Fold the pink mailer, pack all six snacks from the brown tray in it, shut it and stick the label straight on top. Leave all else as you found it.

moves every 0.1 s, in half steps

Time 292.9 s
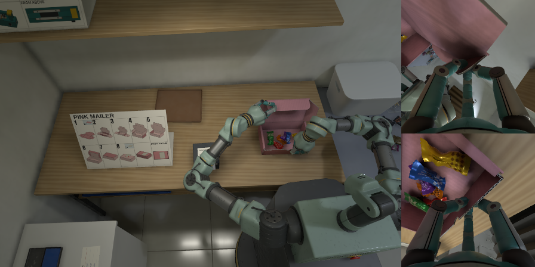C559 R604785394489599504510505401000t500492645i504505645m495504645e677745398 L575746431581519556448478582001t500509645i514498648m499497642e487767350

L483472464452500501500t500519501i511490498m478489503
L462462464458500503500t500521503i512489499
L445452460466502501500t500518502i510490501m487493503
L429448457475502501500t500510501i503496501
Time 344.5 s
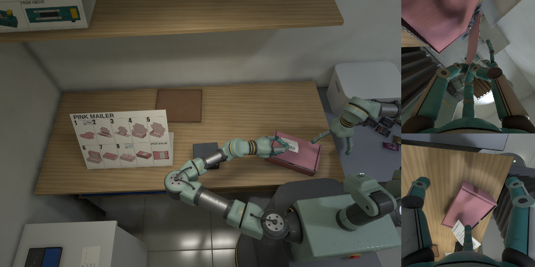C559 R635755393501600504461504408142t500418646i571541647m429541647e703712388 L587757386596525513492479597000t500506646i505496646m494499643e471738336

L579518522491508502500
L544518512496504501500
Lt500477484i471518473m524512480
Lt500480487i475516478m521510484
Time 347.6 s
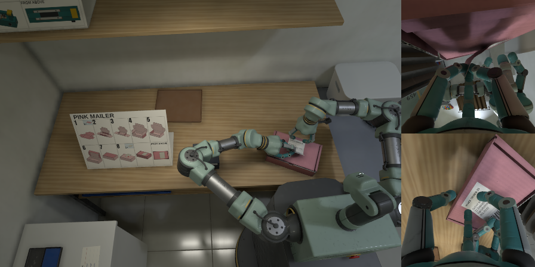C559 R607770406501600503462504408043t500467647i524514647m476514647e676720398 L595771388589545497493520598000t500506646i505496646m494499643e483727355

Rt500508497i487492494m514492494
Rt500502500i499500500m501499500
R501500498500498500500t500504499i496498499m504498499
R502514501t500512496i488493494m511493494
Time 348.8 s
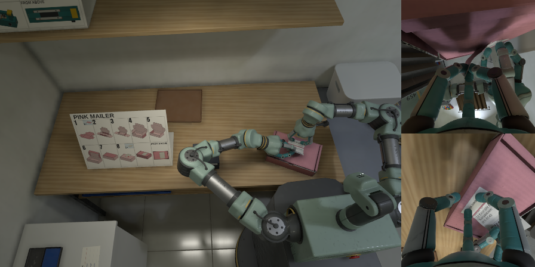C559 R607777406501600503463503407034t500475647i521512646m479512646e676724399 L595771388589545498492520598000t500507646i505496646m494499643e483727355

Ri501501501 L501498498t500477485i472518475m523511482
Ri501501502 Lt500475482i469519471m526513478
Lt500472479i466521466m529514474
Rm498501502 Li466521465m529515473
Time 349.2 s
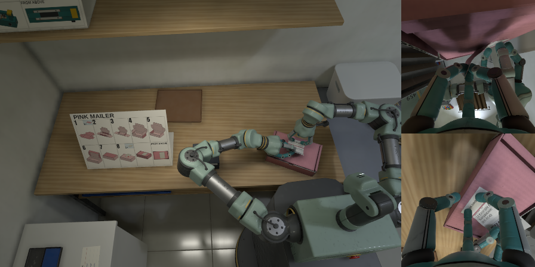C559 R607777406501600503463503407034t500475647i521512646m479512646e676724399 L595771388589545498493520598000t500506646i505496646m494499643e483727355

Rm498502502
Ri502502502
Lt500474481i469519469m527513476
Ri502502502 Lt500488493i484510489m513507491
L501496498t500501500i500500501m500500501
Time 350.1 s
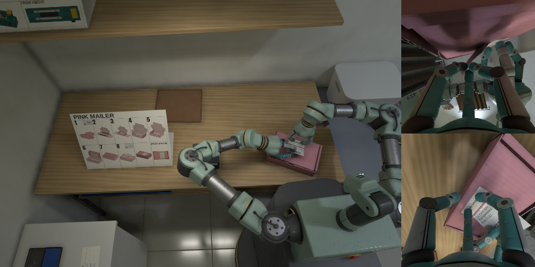C559 R607776406501600503463503407034t500475647i521512646m479512647e676724399 L595770387589545497493520598005t500511646i510494647m491497643e483727355

Rm497503502 L478490498t500510500i512493499m491494502
Ri504502502 L466488497i510493498m494494503
Ri505501502 L456486494i506493498m497496502
Ri506499502 L450484492i502494498
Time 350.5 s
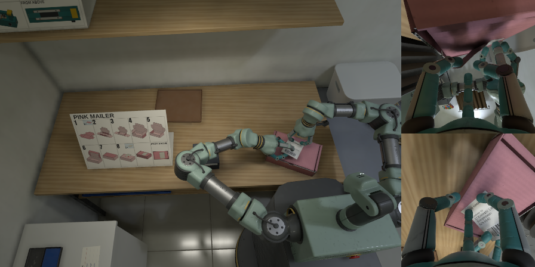C559 R607776406500600503463502407037t500475647i521515647m478515647e676724399 L589769388589545498492520598026t500520646i523493646m484491646e480727351

L446482491i500494499
Ri505498501m498499501 L445482497501500504500i498495500
Rm498498501 L452488509505500512500i497495500m499500500
Ri506498502 L465494521508500523500i496498501
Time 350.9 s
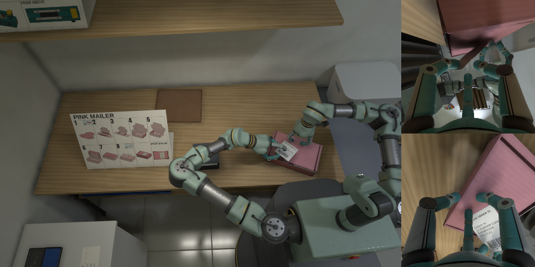C559 R606776406500600503463503407036t500475647i521514647m478514647e676724399 L580767388588548499492518598027t500520646i521486645m483490646e476727344

L477498531512502530500
L484500535513500535500i497501501
Rm498498501 L488500536515500535500i497502501
L488500536515500535500i498503500e531432523
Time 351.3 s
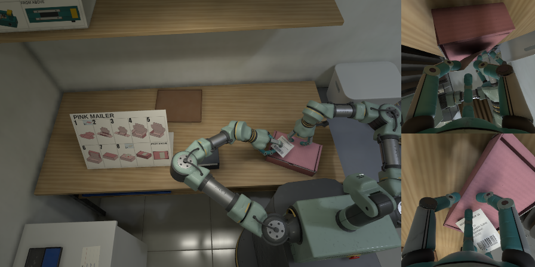C559 R606776406500600503463503407036t500475647i521514647m478514647e676724399 L577768393577563503489509599025t500520646i518487647m482490646e479718346

Re499518502 L492498529511500528500i498503500
Ri506498501m498498500
Ri507498501m498497500 Li500502500
L500498500501500502500
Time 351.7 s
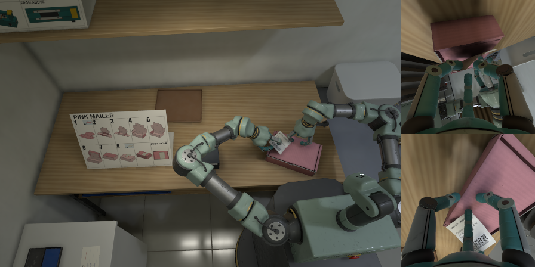C559 R607777406500600503463502407035t500475647i521513646m478514646e676726399 L575768396571570505489505599024t500520646i517490647m482490646e482711349

Ri507498502
hold
hold
Ri507498502m498497501 Li501500500
Lt500497500m502501500
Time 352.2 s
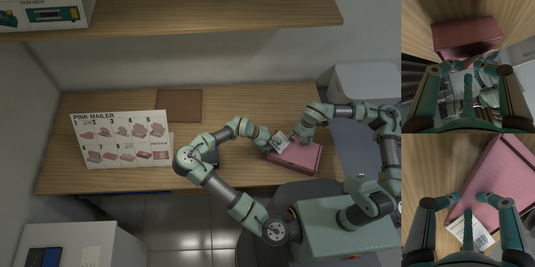C559 R607777406500600503463503407035t500475647i521513646m478513646e676726399 L575768396571571505489504599024t500520646i517490647m482490646e482711349

Ri508498503 L506498502t500496500m503502500
L508498502t500496500m503502500
R506504502 Lt500496500m504502500
R508498502i508499503m499498501 Lt500496500m504502500
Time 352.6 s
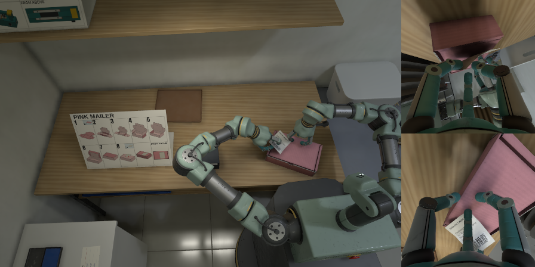C559 R607777406500600503463502407035t500475647i521512646m478512647e676726399 L576768397571571505489504599019t500515646i518490647m486492646e482710349

R506488502i508500503 Lt500496500
R504478499 Lt500496500m504502500
R502464499m501501500 L503492497t500496500m504502500
R505452497i497501499m501502499 L502484494500500500500t500496500m504502500
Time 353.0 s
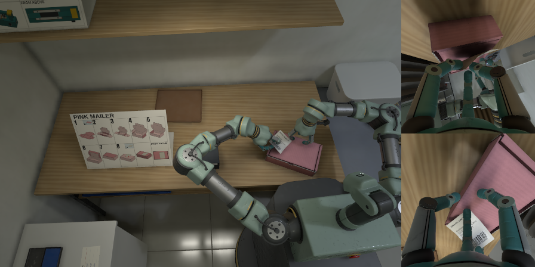C559 R607774407501600503463503407039t500475647i529512649m477511647e676723399 L576768397571571505489504599012t500510646i518490647m490494646e482710349

R521448493i494501498 L502474494t500496500m504502500
R539450488i494501498 L503464497t500496500m504502500
R554456484 L502460499t500496500m504503500
R557462483 L504458499t500497498i496502498m504503497
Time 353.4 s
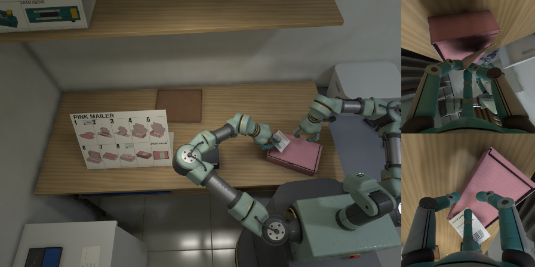C559 R612766405501600503463503407036t500475647i523513647m478513646e681718397 L576763397571571505489504599007t500507647i518490647m493495647e482708348

R544476485 L502470499t500489493i484509492m515509489
R524486490 Lt500479485i473516482m526516477
L501492498t500475482i472516478m530519471
Lt500482488i483510488m523516480
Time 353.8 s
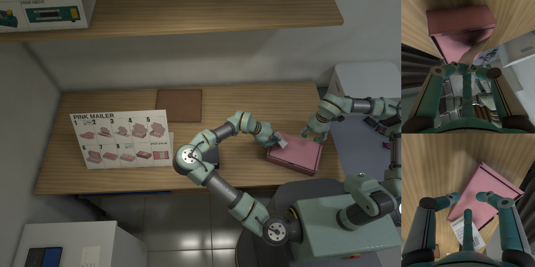C559 R617763404501600503463503407036t500475647i522513647m478513646e686716396 L576759397571571505489504599000t500504645i508495642m496495645e482707347

Lt500482488
hold
R511498499 L509492498499496498500
R529498500 L525480499497488495500
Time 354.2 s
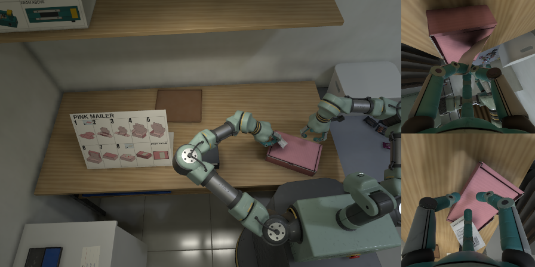C559 R617763404501600503463503407036t500475647i522513647m478513646e686716396 L576759397571570505488505599000t500504645i508495642m496495645e482707347

R548500499 L544474498494478490500
R561500498 L561478498494468486500
R565498498 L571486499490460483500
R565498498 L577492499491456481500
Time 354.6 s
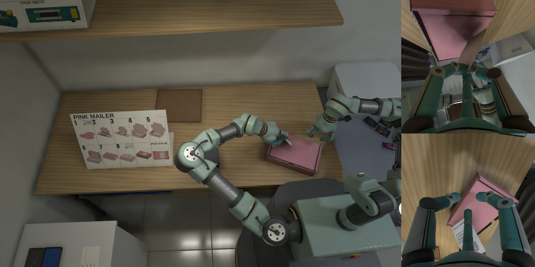C559 R626763404501600503463503407036t500475647i522513647m478513646e694716393 L584756398574566514473509596000t500504645i508495642m496495645e485703349

R555498497 L578494497491456481500
R536498498501500498500 L576494495491460481500t500481487i482511486m524517478
L564494493490464483500t500482488i483510488m523516480e630356512
L541494495493476488500e604394507
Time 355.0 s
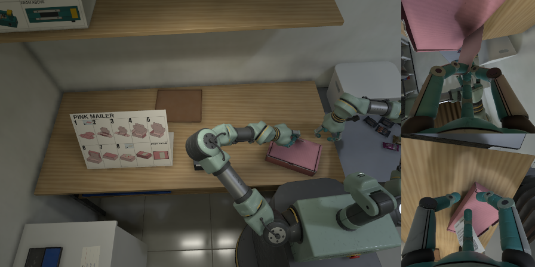C559 R633763404501600503463503407036t500475647i522513647m478513646e700716390 L597755398576559528453519587000t500504645i508495642m496495645e500684352

Le558446502
hold
hold
hold
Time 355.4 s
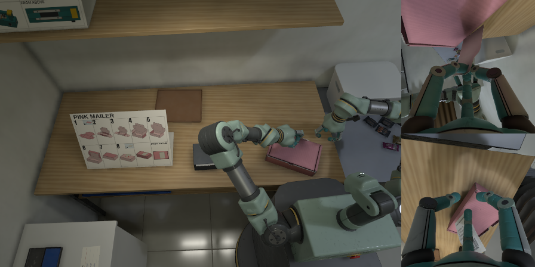C559 R633763404502600503463503407036t500475647i522513647m478513646e700716390 L599755398575558532449521583000t500504645i508495642m496495645e507677351

hold
hold
hold
L501500496
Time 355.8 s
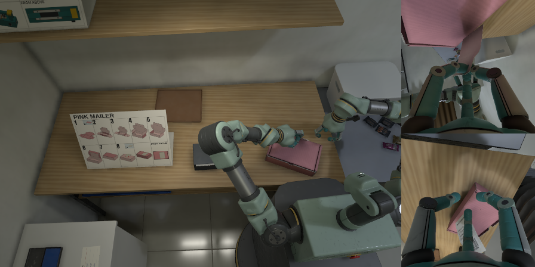C559 R633763404502600503463503407036t500475647i522513647m478513646e700716390 L599755398575558532449521583000t500504645i508495642m496495645e507676351

R499496498 L501500496
hold
hold
hold
L502504499498498499500
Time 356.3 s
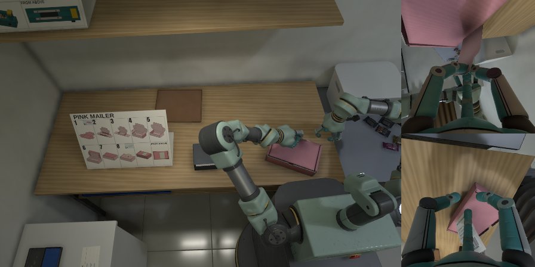C559 R633763404502600503463503407036t500475647i522513647m478513646e700716390 L599755398575558532449521583000t500504645i508495642m496495645e508676352

R496496499 L503512497498498501500
R481498503 L497524481493498502500
R464502509 L489534464491500504500
R451504511 L485540458488500505500
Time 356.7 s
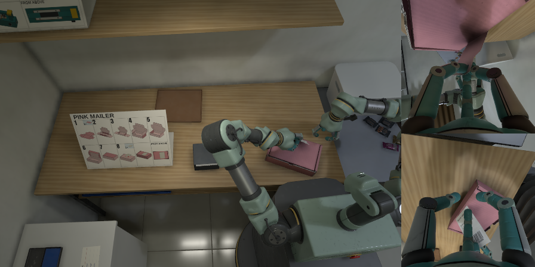C559 R629763405502600503463503407036t500475647i522513647m478513646e697716391 L599760395574560530448524582000t500504645i508495642m496495645e510676352

R447506512500502500500 L486542463486500506500
R445506510 L490542470483500508500
R445508510 L494538477483500508500
R446508508 L498532485483500508500
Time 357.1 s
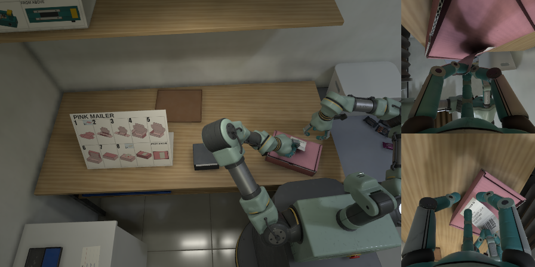C559 R620765407502600503462503408036t500475647i522513647m478513646e689716395 L597767390572565524447529580000t500504645i508495642m496495645e510677354

R446508506 L500526492486502506500
R445508503 L500524494488500505500
R446510501 L498522493
R452518499 L500516492498500501500
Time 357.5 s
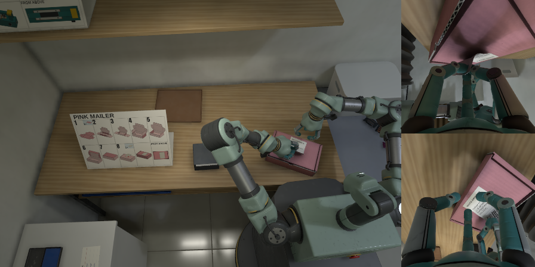C559 R611767408502600503462503408036t500475647i522513647m478513646e680717397 L596771389570568520446533578000t500504645i508495642m496495645e509681357

R464524496
R479520494
hold
hold
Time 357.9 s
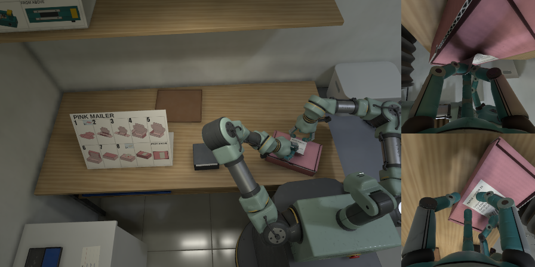C559 R607770408502600503462503408036t500475647i522513647m478513646e675720398 L596772389570568520446533578000t500504645i508496642m496495645e510681358

hold
R501498498
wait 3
L502492501500498500500
L502486501500496500500
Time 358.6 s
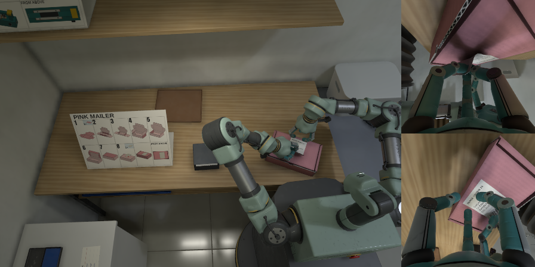C559 R607770408502600503462503408036t500475647i522513647m478513646e675720398 L596772389570568520446533578000t500504645i508495642m496495645e510681358

L502484501501492498500e502492494
L501488498500490500500e505490495
L499498498500490500500e506498502
L499506498502492501500e502504507
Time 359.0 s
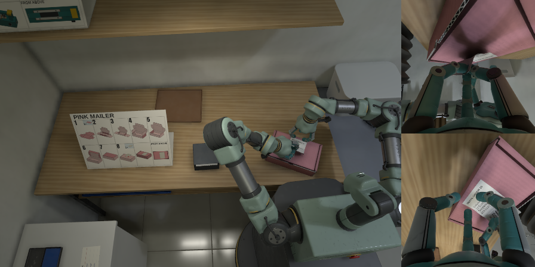C559 R607770408502600503462503408036t500475647i522513647m478513646e675720398 L596770389569568523443533575000t500504645i508495642m496495645e511678356

L497512495e499512510
L499512496e499514510
L499508496500498500500e500510508
Le498508506
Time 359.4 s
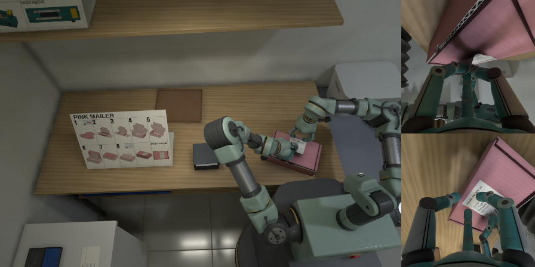C559 R607770408502600503462503408036t500475647i522513647m478513646e675720398 L596772389569568525441532574000t500504645i508495642m496495645e512679357

hold
hold
hold
hold
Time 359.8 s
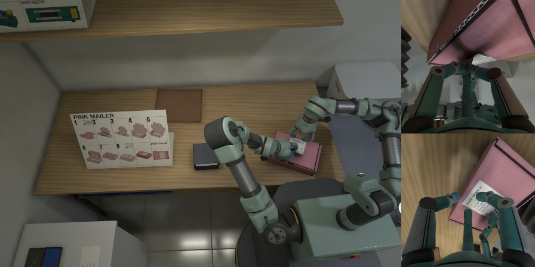C559 R607770408502600503462503408036t500475647i522513647m478513646e675720398 L596773389569568525441533574000t500504645i508495642m496495645e512680358

hold
hold
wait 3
R501498496 L501496498500498500500
R502500494501500502500 L501496496500496500500e499502502
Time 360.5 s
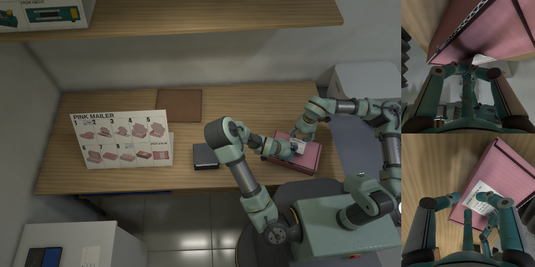C559 R607770407502600503462503408036t500475647i522513647m478513646e675720398 L596772389569568525440533573000t500504645i508495642m496495645e512679358

R502508492 L502496494500494500500e502500501
R504518493 L504496495500494500500e504500501
R504526493 Le504500501
R504528495
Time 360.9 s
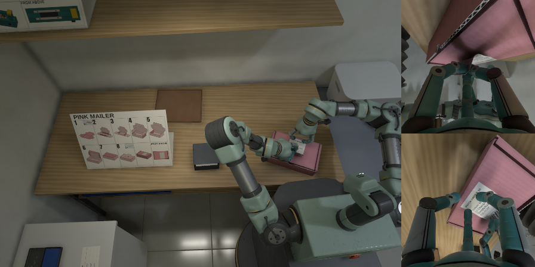C559 R607773407501600503462503408036t500475647i522513647m478513646e676722399 L596772389568568527438533572000t500504645i508496642m496495645e512679357

R501528496
R501524498
R501516498
R501510496
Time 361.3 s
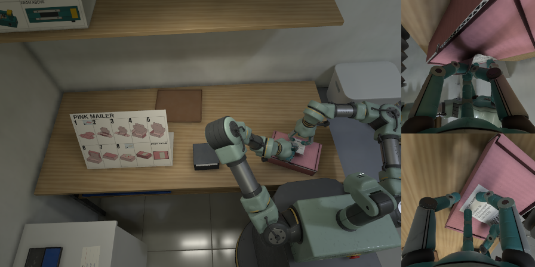C559 R607776406501600503462503408035t500475647i522512646m478512646e677725399 L596772389568568527438533572000t500504645i508496642m497495645e513679357

R498508491 L501498498
R496508484
R492508477m501501501
R491506473
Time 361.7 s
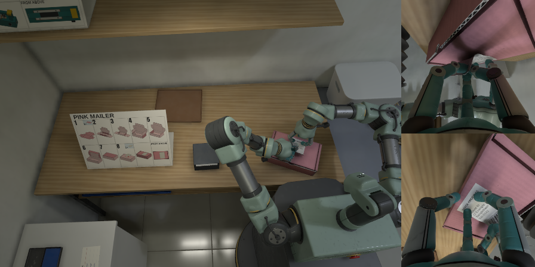C559 R607777404500600504462503408032t500475647i521509645m479510646e676725399 L596772389568568527438533572000t500504645i508496642m496495645e513679357

R489506472i501505502m500503502
R491506474i502506502
R493504479i503506502m498505502
Ri504506502m497504501
